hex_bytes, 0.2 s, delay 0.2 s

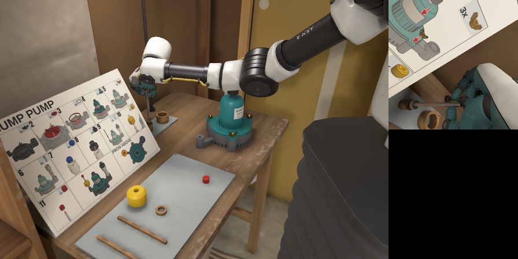R -164 464 979, 20 93 32, -85 0 52, 4, tips 17 32 107, 18 58 108, 6 44 74, -10 40 66, -22 39 60. Base. Camera 1410, 0 52 85, 100 0 0

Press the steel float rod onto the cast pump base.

800800800800800800FEF80280C8017FB7E8801800800800800800800800800800800800800
